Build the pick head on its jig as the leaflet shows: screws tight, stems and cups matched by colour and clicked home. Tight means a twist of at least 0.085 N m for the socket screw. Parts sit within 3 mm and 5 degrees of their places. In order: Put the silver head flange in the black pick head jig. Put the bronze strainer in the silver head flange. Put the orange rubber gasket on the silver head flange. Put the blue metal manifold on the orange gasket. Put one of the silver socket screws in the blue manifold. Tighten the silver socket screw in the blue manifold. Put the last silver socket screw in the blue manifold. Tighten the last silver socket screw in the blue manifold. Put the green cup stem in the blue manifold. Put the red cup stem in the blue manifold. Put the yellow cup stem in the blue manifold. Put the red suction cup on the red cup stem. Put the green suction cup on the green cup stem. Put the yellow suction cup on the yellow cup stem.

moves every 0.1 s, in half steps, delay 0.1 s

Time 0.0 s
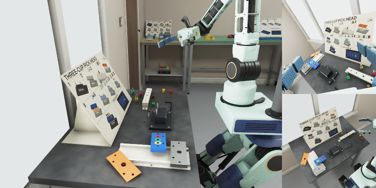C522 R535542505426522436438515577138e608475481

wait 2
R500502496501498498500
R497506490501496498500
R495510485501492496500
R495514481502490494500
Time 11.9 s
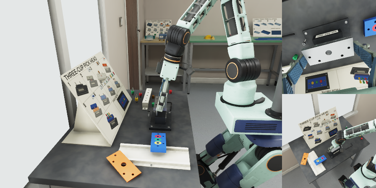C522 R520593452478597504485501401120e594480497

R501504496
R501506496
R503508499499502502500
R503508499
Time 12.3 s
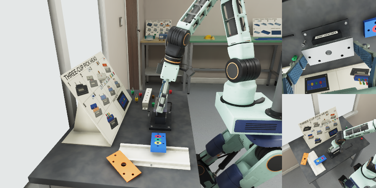C522 R520594451478597504485501401120e594480496

R500508500
R500506500
hold
hold
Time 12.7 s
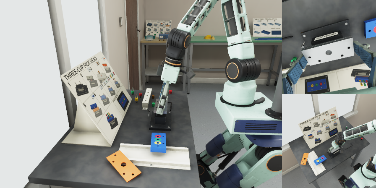C522 R520596451477597504484500401120e593479495

R500512500
R500526500
R500530500
R500526500
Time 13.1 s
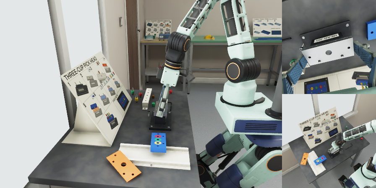C522 R520599451477597504484500401120e592479493

R500516500
hold
hold
R500504500500500500514
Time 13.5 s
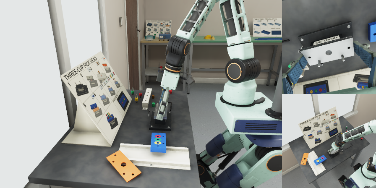C522 R520602451477597504484500401120e590479491

hold
hold
hold
hold
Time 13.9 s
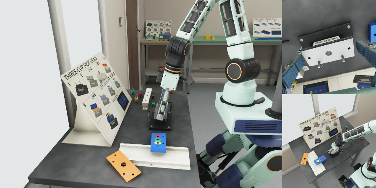C522 R520603451477597504485500401134e590479491

hold
R499470502e516500513
R500444506498506499490e533498524
R500450526492534499500e537498519
R497470546486564497481
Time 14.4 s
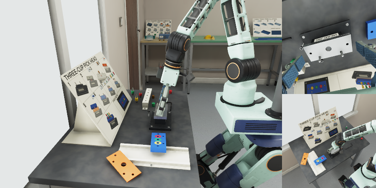C522 R520597452477597504483500401131e593479494

R496488559483580495500
R494496562482584497482
R494502562484586498500
R496504563484586496482
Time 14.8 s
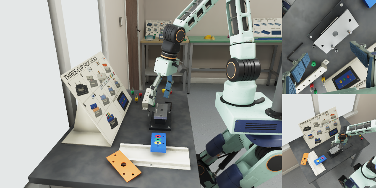C522 R520592464482598503434490426107e600478494

R497506561486586497500
R495506565486586497483e497496475
R495508561489584496500e489500491
R494510562489586496483e484502502
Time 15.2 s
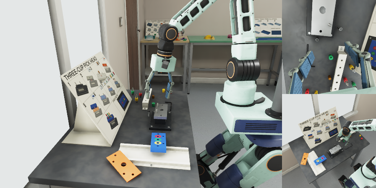C522 R519594477486599502402487483083e601476488

R494510562491588496500e483504510
R495510565491588494482e482506519
R496510563493586495500e480508522
R494508562495584496483e482508523
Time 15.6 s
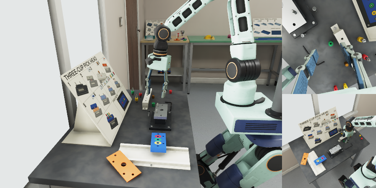C522 R518596491491600501413492548060e597478491

R496508563495586496500e482510523
R494510562495586496484
R495510561496586494500
R496508559498584495488e473508508
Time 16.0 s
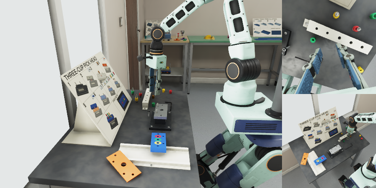C522 R517598505496600500459498591038e593480497

R498506549500568496500e475504492
R498504536501550496500e474502479
R499502519501526498500e482500480
R498500506
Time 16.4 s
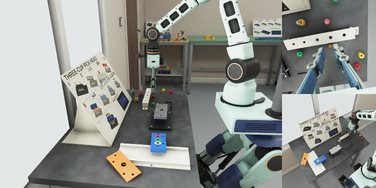C522 R516600516500600500510500599026e587481496

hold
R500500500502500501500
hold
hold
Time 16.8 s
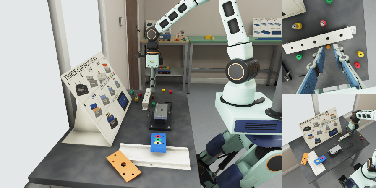C522 R516600516500600500514500599026e586481495

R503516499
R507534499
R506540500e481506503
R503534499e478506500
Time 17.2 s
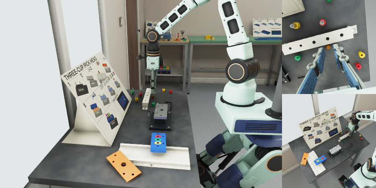C522 R517603516500600500514500599026e585482496

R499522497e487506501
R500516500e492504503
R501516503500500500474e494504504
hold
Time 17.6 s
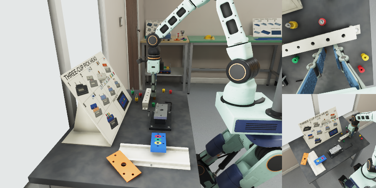C522 R517607516500600500514500599025e583482496

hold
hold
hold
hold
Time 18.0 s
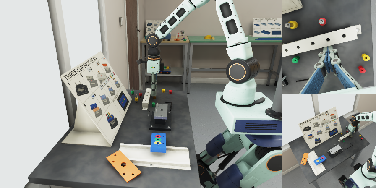C522 R517607516499600499514501599000e583482496

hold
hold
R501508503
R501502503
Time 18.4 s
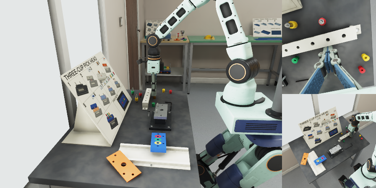C522 R517607516500600499514501599000e583482496

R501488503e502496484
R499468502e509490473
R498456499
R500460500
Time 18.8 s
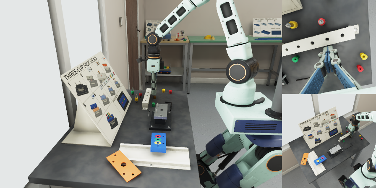C522 R517604516500600500514500599000e584481493

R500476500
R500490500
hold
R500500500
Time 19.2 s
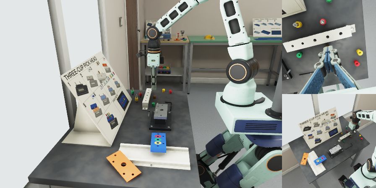C522 R517598516500600500514500599000e586480490

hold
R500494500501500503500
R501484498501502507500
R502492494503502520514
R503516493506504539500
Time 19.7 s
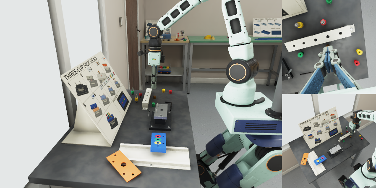C522 R517596516495600501514500599000e588479489

R505530493507506548521
R505526493506506543500
R504516500506504528500
hold
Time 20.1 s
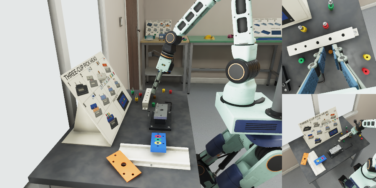C522 R518602514466594506518500598021e598476481

R500502500
hold
hold
R502512501
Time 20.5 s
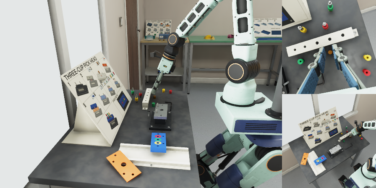C522 R518602515463593507518500598021e599475480

R502524501
R502528501
R500522500
R500516500
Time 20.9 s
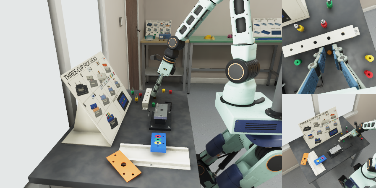C522 R518607515463593507518500598021e597476483

R500508500
hold
hold
R500500500500500500479
hold
